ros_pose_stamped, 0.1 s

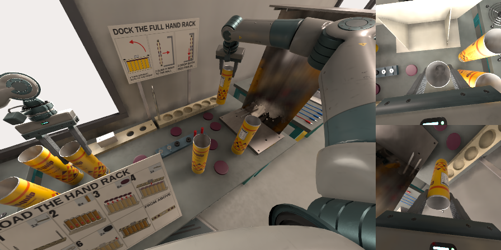R 807 -401 284, 35 -29 -89, 64 77 0, 62. L 448 341 201, -32 -11 -94, -31 95 0, 62. Base. Camera 133 -17 624, 66 -14 -73, -21 -98 0
right_pose: {position: {x: 0.8066, y: -0.4010, z: 0.2843}, orientation: {x: 0.328, y: 0.915, z: -0.081, w: 0.219}}
right_gripper: {position: 0.0618}
left_pose: {position: {x: 0.4485, y: 0.3413, z: 0.2011}, orientation: {x: 0.156, y: -0.972, z: 0.027, w: 0.171}}
left_gripper: {position: 0.0623}
base: {forward: 0.0000, left: 0.0000, turn_left: 0.000}

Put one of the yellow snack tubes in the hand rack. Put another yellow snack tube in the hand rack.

right_pose: {position: {x: 0.8617, y: -0.4074, z: 0.2680}, orientation: {x: 0.316, y: 0.917, z: -0.078, w: 0.229}}
right_gripper: {position: 0.0540}
left_pose: {position: {x: 0.4486, y: 0.3413, z: 0.2011}, orientation: {x: 0.156, y: -0.972, z: 0.027, w: 0.172}}
left_gripper: {position: 0.0528}
base: {forward: -0.0001, left: 0.0000, turn_left: 0.000}
